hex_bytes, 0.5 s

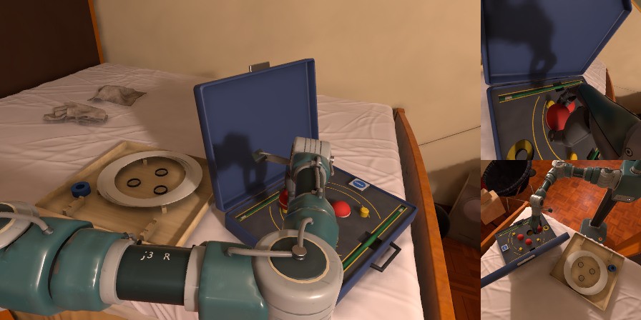R 149 512 639, 0 100 2, 14 -2 99, 53, tips 15 11 125, 24 79 126, 6 79 125, -10 43 57, -21 41 52. Base. Camera 648, 2 53 85, 100 -4 0

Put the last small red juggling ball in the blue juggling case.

38D8EE98C83D7F17DE994800800800800800800800800800800800800800800800800800800
